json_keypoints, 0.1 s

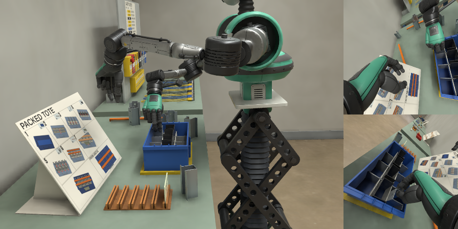R 366 71 92, 0 4 -100, 2 100 4, 0, tips 15 41 124, 23 52 126, 6 52 125, -10 43 55, -22 42 51. L 484 265 264, 1 0 -100, -51 86 -1, 24, tips 15 -27 124, 24 -67 125, 6 -66 125, -10 -40 66, -22 -39 59. Base. Camera 215 1448 507, 7 -97 -25, -100 -6 -4
{"right": {"points": [366.5, 66.2, 212.3, 366.1, 60.8, 92.0, 366.5, 80.8, 92.8], "thumb": [15.0, 40.6, 123.7], "index": [23.2, 52.0, 125.6], "middle": [5.8, 52.1, 125.0], "ring": [-9.8, 43.0, 55.5], "little": [-21.9, 41.6, 50.7]}, "left": {"points": [483.7, 265.6, 383.6, 473.2, 284.2, 263.5, 495.5, 246.1, 263.7], "thumb": [15.2, -27.3, 124.1], "index": [23.9, -66.6, 125.2], "middle": [6.4, -66.1, 125.3], "ring": [-10.1, -40.1, 65.6], "little": [-21.8, -39.5, 59.5]}, "base": [0.0, 0.0, 0.000]}

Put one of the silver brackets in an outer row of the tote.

{"right": {"points": [366.6, 66.2, 211.9, 366.2, 60.7, 91.6, 366.6, 80.7, 92.4], "thumb": [17.0, 60.6, 114.7], "index": [20.2, 41.0, 120.6], "middle": [5.8, 42.1, 120.0], "ring": [-10.0, 42.4, 56.0], "little": [-21.6, 41.6, 50.7]}, "left": {"points": [483.6, 265.6, 383.6, 473.1, 284.1, 263.5, 495.4, 246.1, 263.7], "thumb": [15.2, -27.0, 124.1], "index": [23.8, -66.6, 125.2], "middle": [6.3, -66.2, 125.3], "ring": [-10.1, -40.0, 64.9], "little": [-20.7, -38.8, 59.7]}}
